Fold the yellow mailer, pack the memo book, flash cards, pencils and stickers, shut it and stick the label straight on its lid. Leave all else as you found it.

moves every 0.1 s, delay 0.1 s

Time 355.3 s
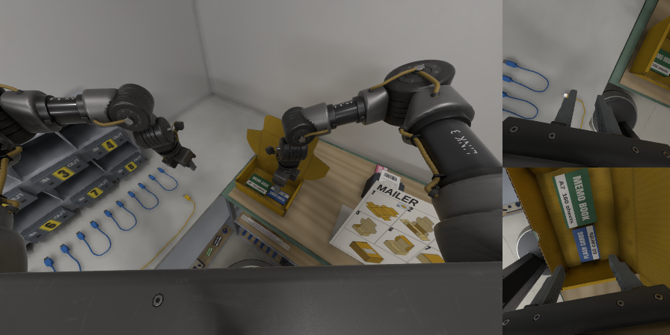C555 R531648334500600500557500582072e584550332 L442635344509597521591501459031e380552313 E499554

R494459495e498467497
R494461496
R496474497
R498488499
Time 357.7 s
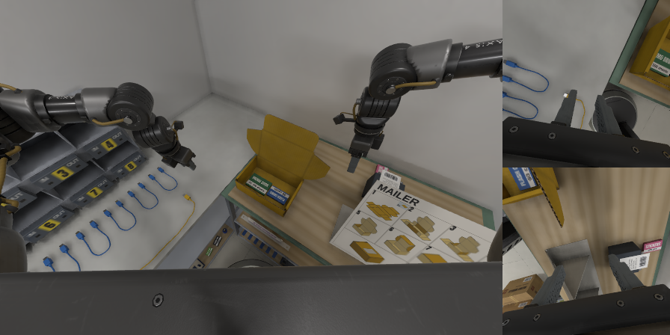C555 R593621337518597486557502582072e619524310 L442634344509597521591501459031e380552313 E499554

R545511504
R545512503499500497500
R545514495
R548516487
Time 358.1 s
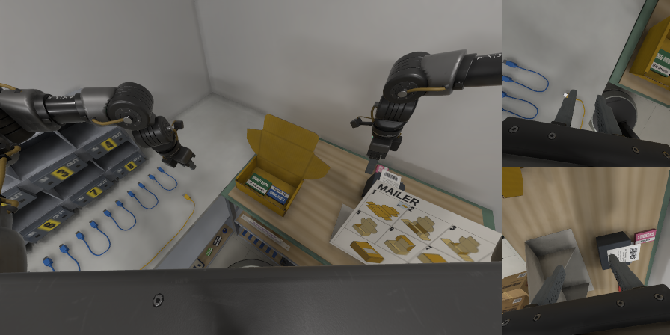C555 R611625337521596484557501582072e626527306 L442634344509597521591500459031e380552312 E499554

R549517482
R549517481
R547516481
R545515481500500499500
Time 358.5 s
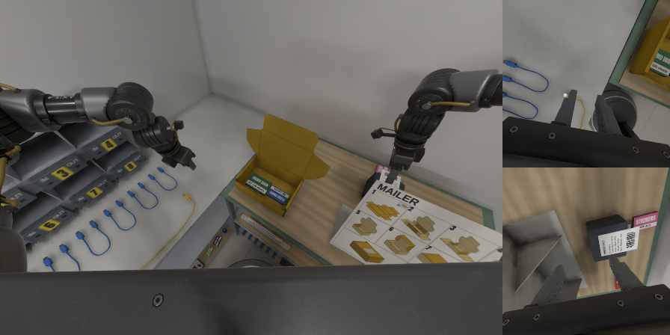C555 R630632330521596484557501582072e638533296 L442634344509597521591501459031e380552313 E499554

R544514482
R544513482e522517473
R545514483
R547516484e518520475
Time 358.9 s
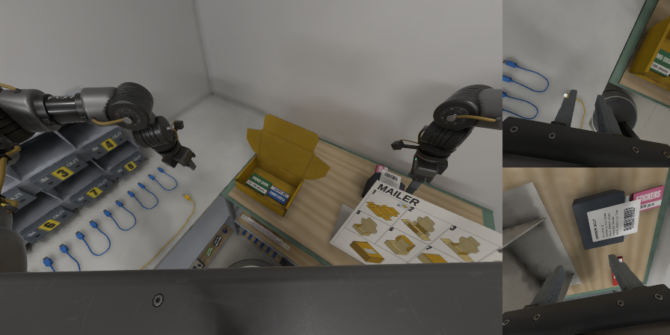C555 R647638323521596484557501582072e647539286 L442634344509597521591501459031e380552313 E499554

R547518488e515523478
R546520492501500500500e512525482
R546522493501500501500
R547523493e507523490
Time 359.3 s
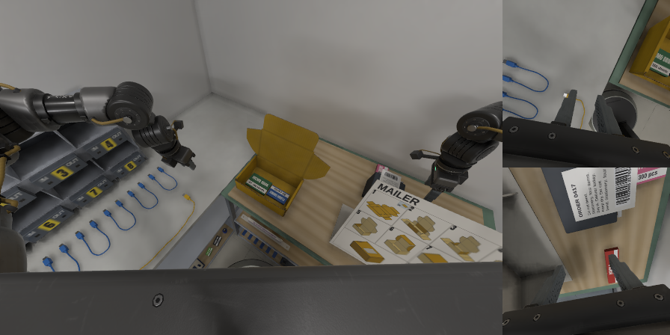C555 R663644320521596484557501582072e651546280 L442634344509597521591501459031e380551313 E499554

R547523493501500501500
R548524492
R547523494502500500500e499521503
R544521496
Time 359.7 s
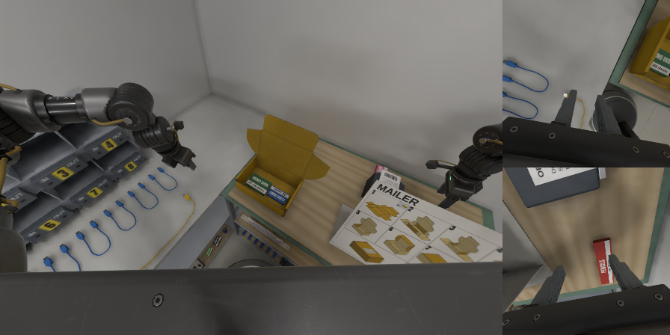C555 R682654317519597485557502582072e652554278 L442635344509597521591501459031e380552313 E499554

R529514498
R512506501501500500500
hold
hold
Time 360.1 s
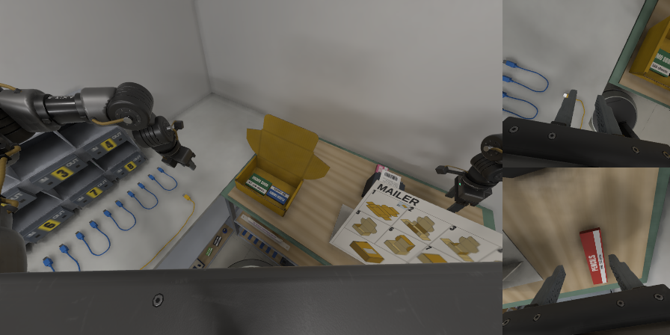C555 R692658315519597486558501582072e650560280 L442634344509597521591501459031e380552312 E499554

hold
hold
hold
R500501500
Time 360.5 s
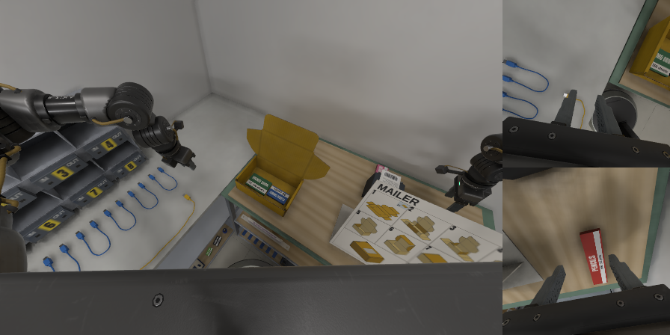C555 R692658316519597486558500582072e651560280 L442634344509597521591501459031e380552313 E499554

hold
R499500500
hold
hold
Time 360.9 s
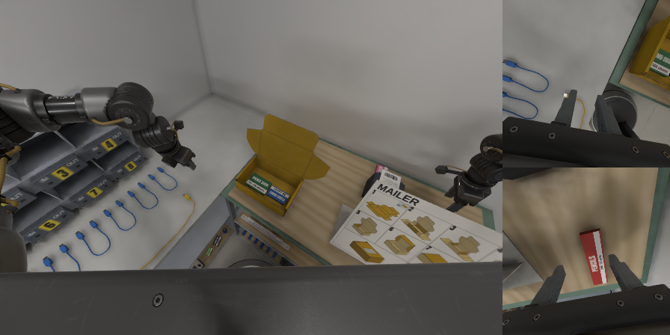C555 R691658316519597486558500582072e651560280 L442634344509597521591501459031e380552313 E499554

R508511499500500501500
R517522497501500501500
R522529496501500502500e488534515
R522530496502500502500
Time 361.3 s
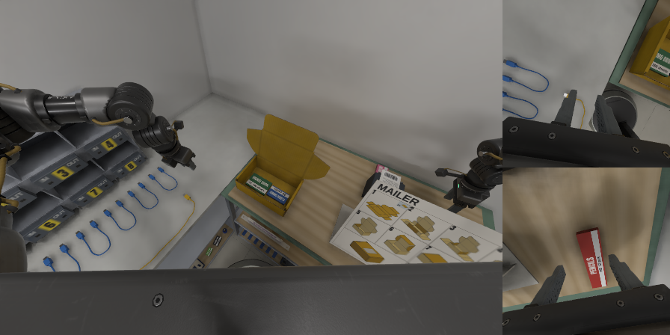C555 R697665315518598487558501582072e648567284 L442634344509597521591501459031e380552313 E499554

R518533495
R513533495501500500492
R507527497
R503519499
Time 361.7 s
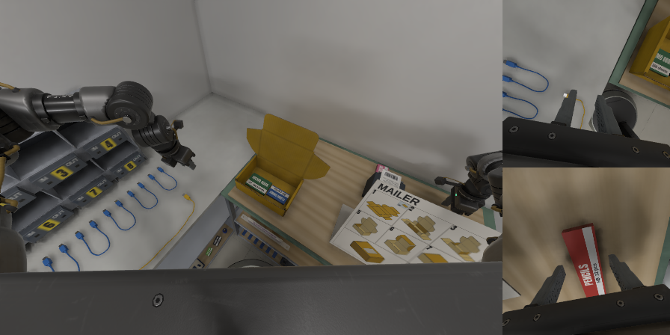C555 R702677313516598488558501582064e640584290 L442634344509597521591501459031e380551313 E499554

R501510500
hold
hold
R500500500
hold
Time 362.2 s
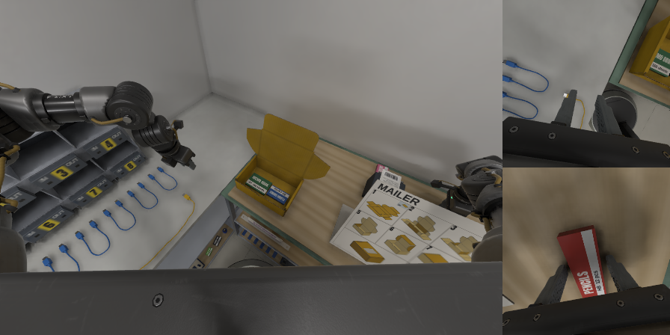C555 R702680313516598488558500582064e638587291 L442634344509597521591501459031e380551313 E499554

hold
hold
R500500500500500500493
hold
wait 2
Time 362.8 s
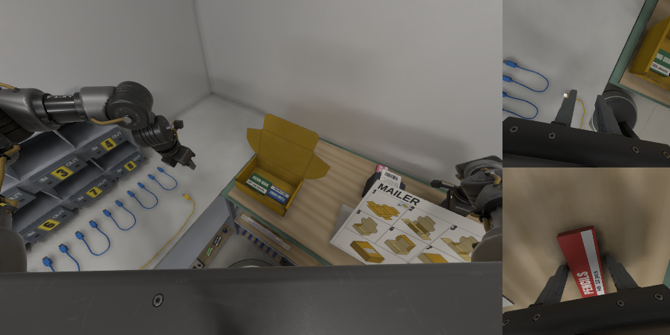C555 R702680313516598488558500581057e638588291 L442634344509597521591501459031e380551313 E499554

R500500500500500500493
hold
R500499500500500500493
hold
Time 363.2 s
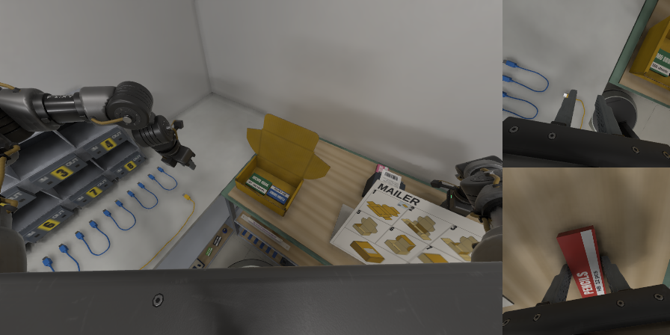C555 R702680313516598488558500581045e638588291 L442634344509597521591501459031e380551313 E499554

R500500500500500500493
hold
hold
hold
R499490500e503490501
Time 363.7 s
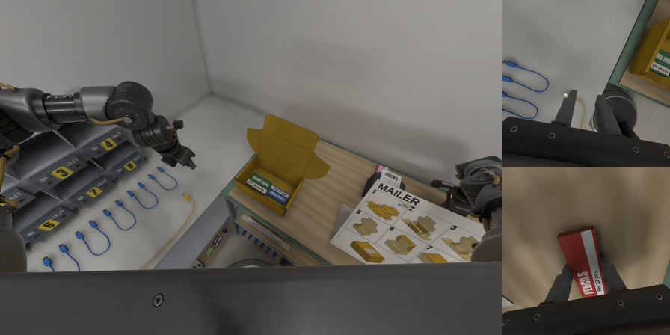C555 R702680313516598488558500581045e638588291 L442634344509597521591501459031e380551313 E499554

R498480501
R496473502
R494473502
R490475502499500500500
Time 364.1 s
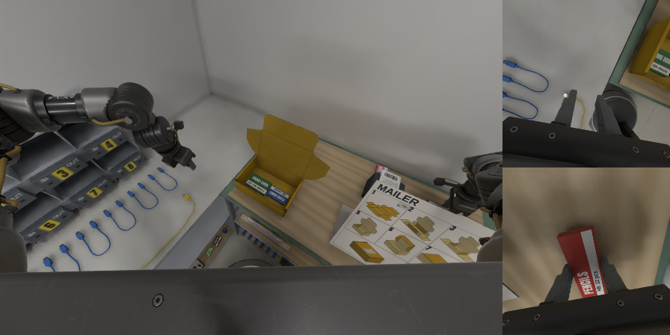C555 R701673314517598488558500581044e643578289 L442635344509597521591501459031e380552313 E499554

R485477503499500499500
R483479503499500499500
R483478502499500499500
R483477501499500499500
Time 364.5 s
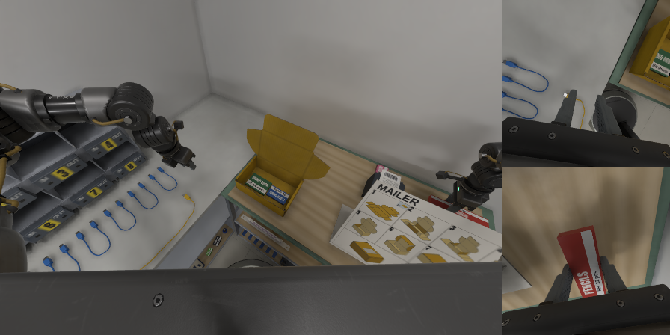C555 R696664315518598487558500582045e649568282 L442634344509597521591501459031e380552313 E499554

R484478502
R489485501499500499500
hold
hold
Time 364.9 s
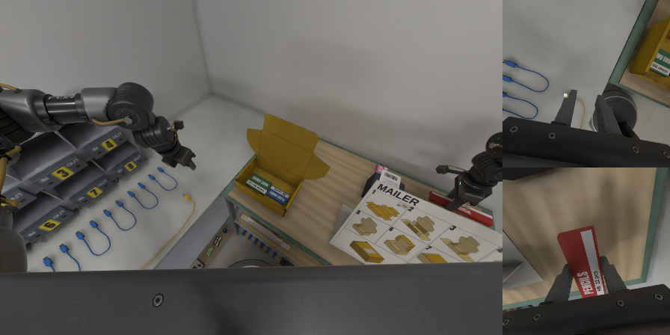C555 R691657316519597486558500582045e652563278 L442634344509597521591501459031e380552313 E499554

hold
hold
hold
hold
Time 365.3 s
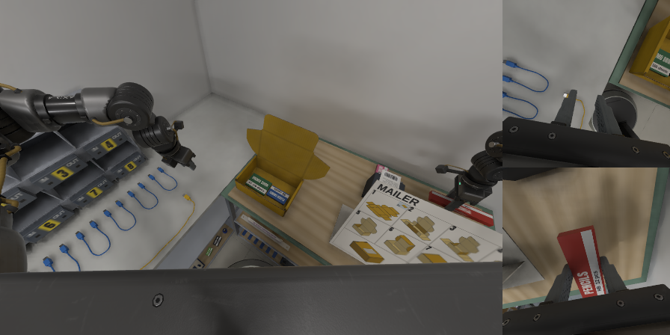C555 R691657316519597486558500582045e652563278 L442634344509597521591501459031e380552313 E499554

hold
hold
R485492501499500499500
R471484503499500498500
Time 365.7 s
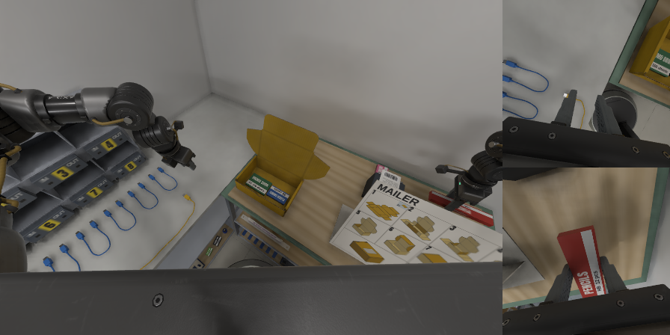C555 R690657316520597485558501581045e652563277 L442634344509597521591501459031e380552312 E499554

R462478505499500498500
R462478505498500498500
R462479505498500498500e500488502
R463480505497499498500e498484507
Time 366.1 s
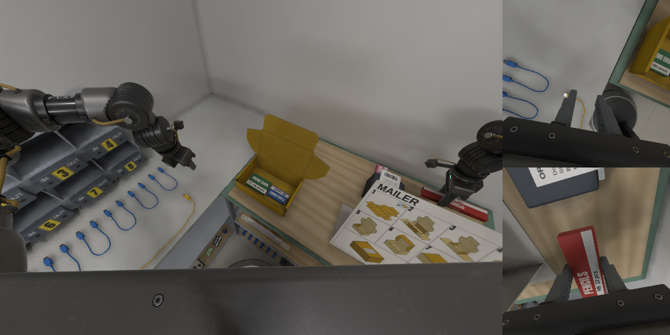C555 R675649318523596484558500582045e653559275 L442634344509597521591501459031e380552313 E499554

R462480504497500498500e496479511
R461479504497500498500e492474515
R461478504498500498500e490471518
R461478504498500498500e488471520
